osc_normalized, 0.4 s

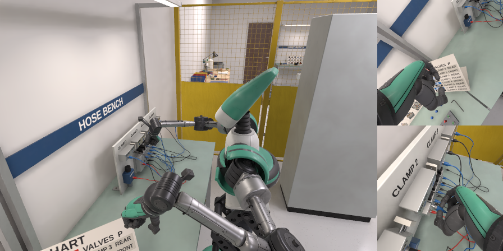R 583 -224 224, 47 21 -86, -3 -97 -25, 1, tips 18 35 105, 19 56 107, 6 45 62, -10 43 55, -23 42 51. L 290 480 381, 0 0 -100, -90 43 0, 10, tips 18 -29 106, 18 -65 107, 6 -43 74, -10 -40 65, -21 -39 59. Base. Camera 85 887 886, 18 -90 -40, -98 -19 -1

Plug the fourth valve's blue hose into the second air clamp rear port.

[0.050, 0.012, -0.005, 0.001, 0.001, 0.013, 1.00, 0.000, 0.000, 0.000, 0.000, 0.000, 0.000, 0.000, 0.000, 0.000, 0.000, 0.000, 0.000, 0.000, 0.000, 0.000, 0.000, 0.000, 0.000, 0.000, 0.000, 0.000, 0.79, 0.000, 0.000, 0.000, 0.000, 0.000, 0.000, 0.000, 0.000, 0.000, 0.000, 0.000, 0.000, 0.000, 0.000, 0.000, 0.000, 0.000, 0.000]
